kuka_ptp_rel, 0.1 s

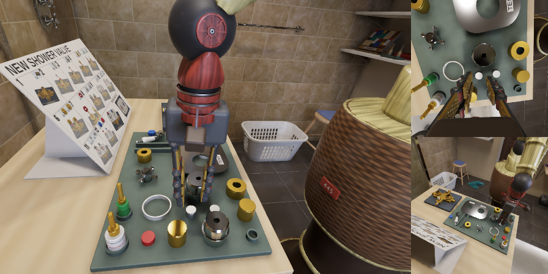R joints -3 20 35 93 0 32 103, 569 28 79, -1 0 -100, -98 17 1, 32. Torso joints 255. Camera 631 310 372, -23 -83 -51, -97 22 8

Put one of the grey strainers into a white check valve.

PTP_REL {A1 -0.07, A2 0.62, A3 0.40, A4 -0.24, A5 -0.10, A6 -0.96, A7 0.16}
GRIP(34.9)
